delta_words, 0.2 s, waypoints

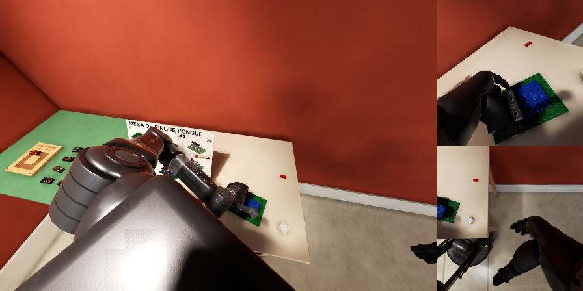R 471 413 -24, -59 77 -25, 46 57 67, 96, tips 15 -12 123, 21 106 124, 4 106 125, -13 107 122, -28 104 102. L 104 654 203, 21 97 -13, -46 -1 -89, 56, tips 15 2 124, 15 -95 126, 6 -43 71, -10 -41 62, -22 -40 56. Base. Head 40 52. Camera 722, 0 79 62, 100 0 0

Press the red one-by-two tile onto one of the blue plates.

R left 1 tipaway 0 L up 1 close 1t500500500i500500500m500500503r500500501l500500502 B500500500
